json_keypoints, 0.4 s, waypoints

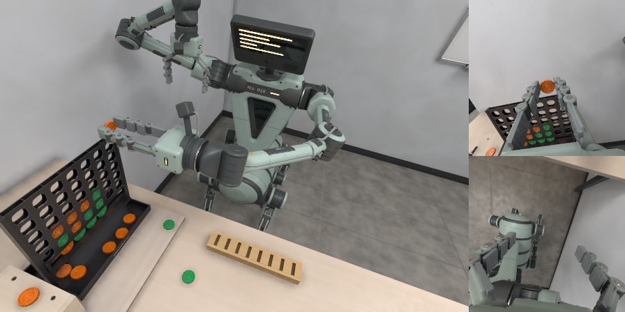R 344 -217 266, 0 0 -100, 0 -100 0, 116. L 710 -182 327, 0 -100 0, -100 0 0, 31. Camera 1028 140 616, -76 -18 -63, -32 94 12
{"right": {"points": [344.3, -217.4, 386.5, 344.4, -149.4, 266.5, 344.3, -285.4, 266.4]}, "left": {"points": [709.0, -61.8, 327.0, 684.2, -181.9, 327.4, 734.9, -181.7, 327.4]}}

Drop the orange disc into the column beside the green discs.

{"right": {"points": [344.3, -217.4, 386.5, 344.5, -149.3, 266.5, 344.3, -285.3, 266.4]}, "left": {"points": [710.3, -94.4, 314.7, 688.9, -214.8, 315.1, 736.3, -213.9, 315.1]}}
